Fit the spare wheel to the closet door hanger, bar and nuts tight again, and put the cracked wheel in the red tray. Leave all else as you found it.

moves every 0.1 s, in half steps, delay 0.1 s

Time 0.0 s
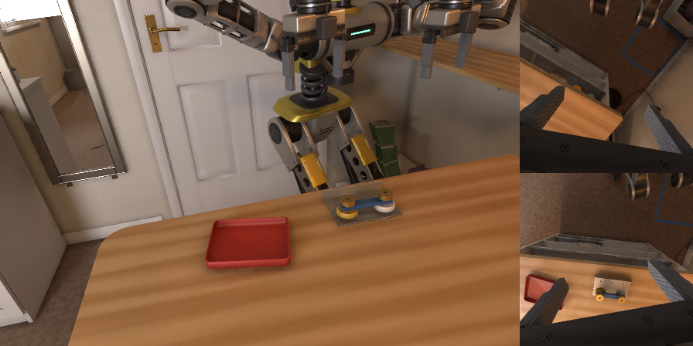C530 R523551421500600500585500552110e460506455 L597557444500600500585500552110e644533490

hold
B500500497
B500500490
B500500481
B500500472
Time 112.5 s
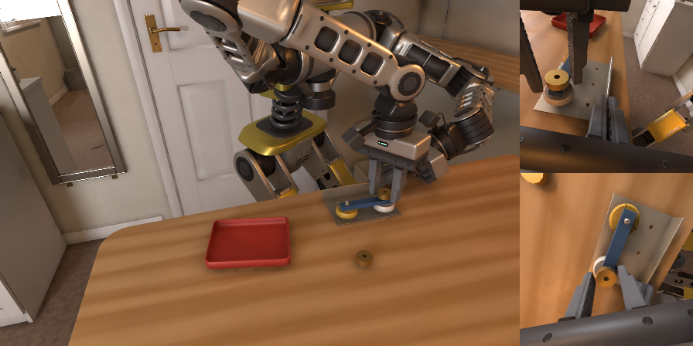C530 R549594381500600501433499574028e487504373 L548598397412545485483500599002e628575470

R500500500500500500496
hold
R500500500500500500496
hold
R500500500500500500496
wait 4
R500500500500492500500
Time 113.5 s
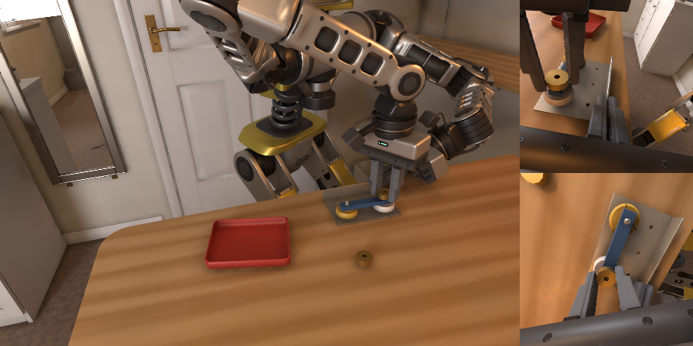C530 R549594381500600501433499574025e487504373 L548598397412545485483500599003e628575470

R500500500500474500500
R500500500498462500500
R500500500498460500500
R500500500500460498500
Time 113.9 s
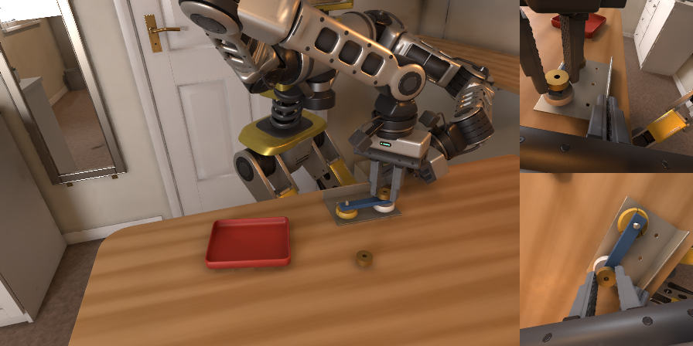C530 R549594381500600501419500559025e487504372 L548598397412545485483500599003e628575470

R500500500500460498500
R500500500500460500500
R500500500500460500500
R500500500500460500500
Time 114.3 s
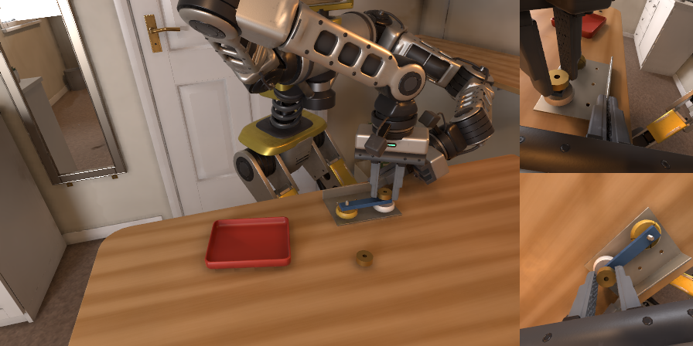C530 R549594381500600501405500532025e486506372 L548598397412545485483500599002e628575470

R500500500500460500500
R500500500500460498500
R500500500500460498500
R500500500500462500500
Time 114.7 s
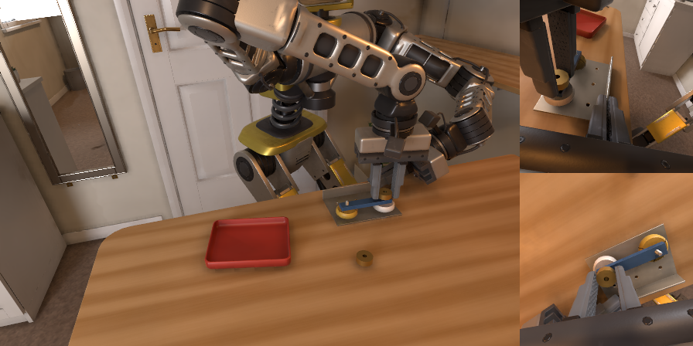C530 R549594381500600501400500501025e485507371 L548598397412545485483500599002e628575470

R500500500500464500500
R500500500500478500500
R500500500500492500500
hold
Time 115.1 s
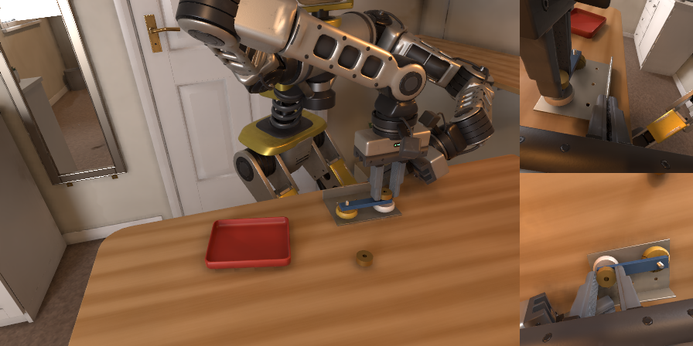C530 R549594381500600501402500479025e485508370 L548598396412545485483500599003e628575470

hold
R500500500500494500500
R500500500500454498500
R500500500500412498500
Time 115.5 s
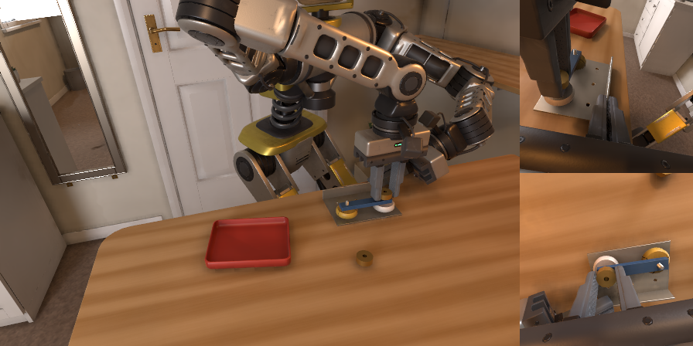C530 R549594381500600501404500473025e485508370 L548598396412545485483500599003e628575470

R500500500500394498500
R500500500500392498500
R500500500500392498500
R500500500500390498500
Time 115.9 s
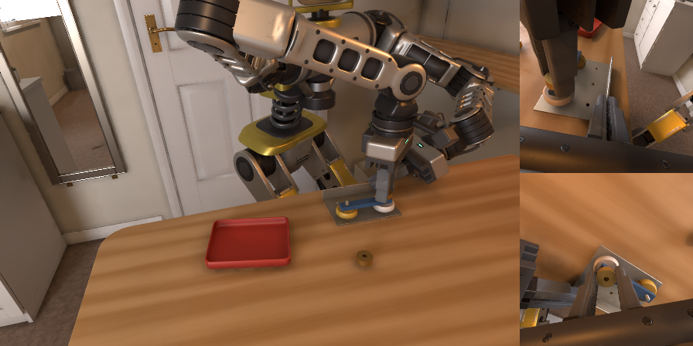C530 R549594381500600501453501412025e484510369 L548598396412545485483500599002e628575470

R500500500500390498500
R500500500500416498500
R500500500500460498500
hold
